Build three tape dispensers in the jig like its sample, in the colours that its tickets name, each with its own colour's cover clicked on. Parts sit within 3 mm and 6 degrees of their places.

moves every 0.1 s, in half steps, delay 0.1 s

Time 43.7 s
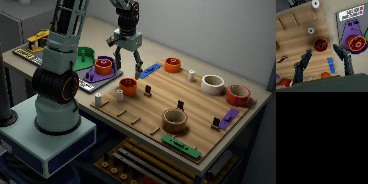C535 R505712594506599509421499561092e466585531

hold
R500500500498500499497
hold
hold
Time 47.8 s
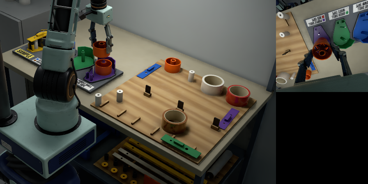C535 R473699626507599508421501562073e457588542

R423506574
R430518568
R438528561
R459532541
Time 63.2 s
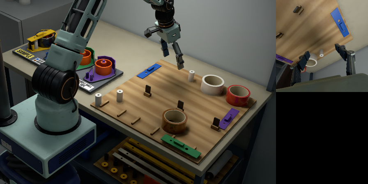C535 R555706612528595515455500589104e481598547

R617504452501510496500
R616504455501510496500
R618502454501512496500
R618502454503512495504
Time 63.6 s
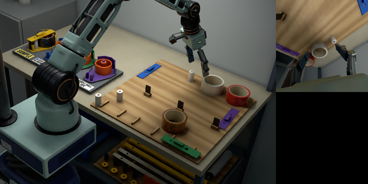C535 R581707602531594513462500592107e495606546

R617506452503512495500
R614510453503512495500
R605518460501510496500
R590524466501508496500
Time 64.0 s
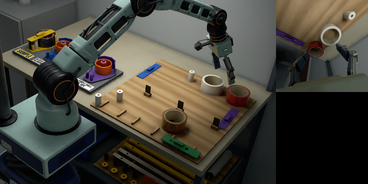C535 R606708591534593511471500596111e509617543

R560528477501506496500
R530524487501504498505
R510514497
hold
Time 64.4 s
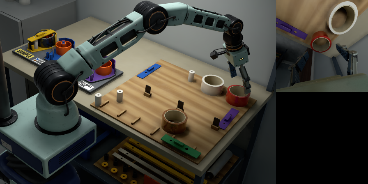C535 R620713586535593509475500597111e518630542

R500502500499500498497
hold
hold
hold
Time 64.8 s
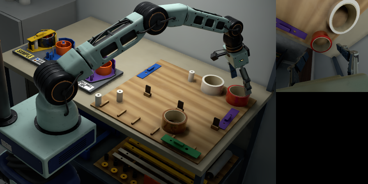C535 R620714586536593509475500597113e518630542

hold
hold
R496510499
R494522500
R496538499
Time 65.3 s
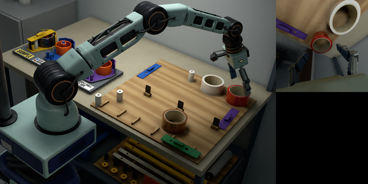C535 R620715585536593509475500597113e518629542

R498550499
R500546500
R500530500
R500514500
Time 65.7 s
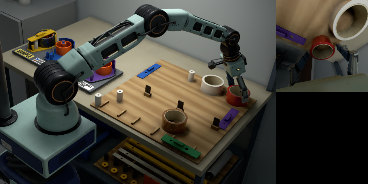C535 R620724585536593509475500597113e519632543

hold
hold
R500498500500500500460
R500498500500500500460
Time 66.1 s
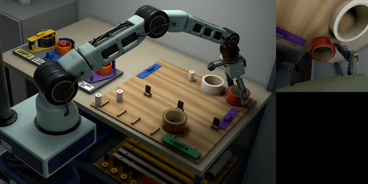C535 R620726585536593509475500597113e519633543

R500500500500500500460
R500500500500500500460
R500502500500500500460
R500502500500500500490
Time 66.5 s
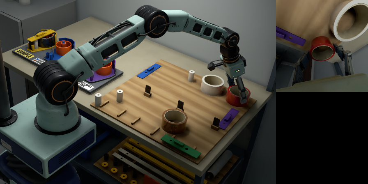C535 R620725585536593509475500597093e519633543

R500502500500500500490
R500502500500500500490
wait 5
R500484500
R500464500
R498428501
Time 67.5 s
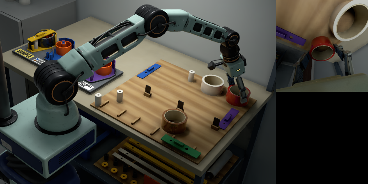C535 R620723585536593509475500597093e519632543

R490404503500498500500
R454404513500494500500
R415424524500488500500
R389450533498486501500
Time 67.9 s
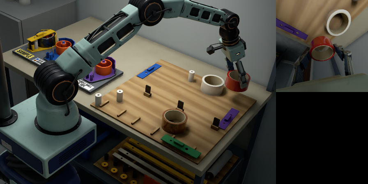C535 R613705587536592511472499596093e513622541

R378474532498484501500
R376492533499484502500
R372494534499484502500
R373496536499484502500
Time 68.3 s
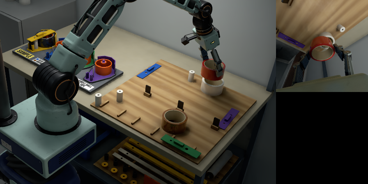C535 R587700595535592515461500592093e496603540

R373498536499482502500
R374498533499482502500
R374498533499484502500
R374498533501484502500
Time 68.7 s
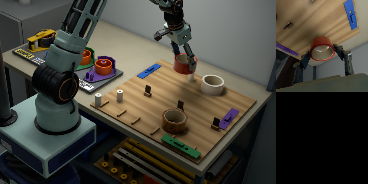C535 R559699602533592519449500586093e481593538

R374498533500484500500
R374498533498484501500
R375496535499482502500
R374498533499482502500
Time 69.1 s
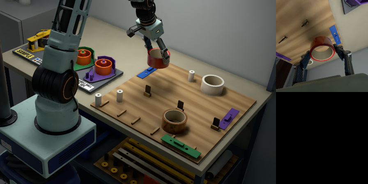C535 R531699610530592523439500579093e468587536

R376498533500484500500
R376498533500484500500
R378500532499484502500
R386502530499486502500
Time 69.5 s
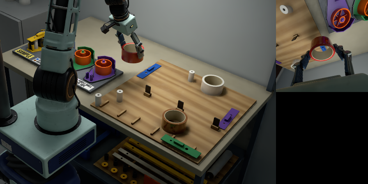C535 R504699618527592526430501571093e458584533

R396510527501486502500
R405522525500486500500
R419534521500488500500
R448538515
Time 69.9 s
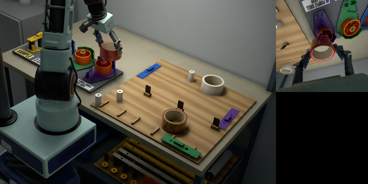C535 R482702624525593529423501563093e452584535

R477534507501496502500
R492520502
hold
hold
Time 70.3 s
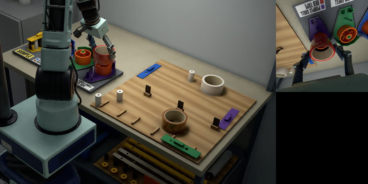C535 R477708626523593529421500561093e449586539

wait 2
R500506500
R498512501
R498518501
R498518501
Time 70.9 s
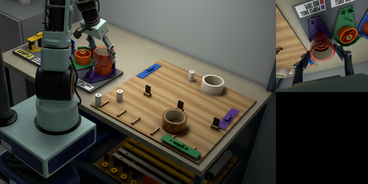C535 R477709626523593529421500561093e449587540

R500524500
R500532500
R500542500
R501548498
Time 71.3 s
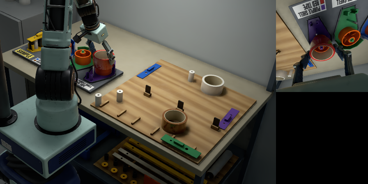C535 R477715626523593529421500561093e449589544

R500538500
R500522500
R499510498
hold
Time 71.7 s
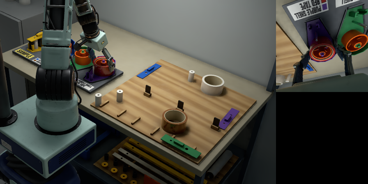C535 R477723626523593530421500561093e448592549

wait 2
R499502498
R499500498498500499514
R500500500498500499511
hold
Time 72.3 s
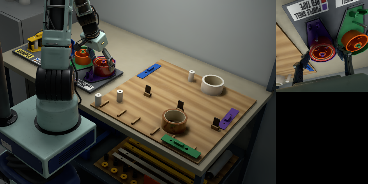C535 R477723626523593530421500561093e448592549

hold
hold
hold
hold
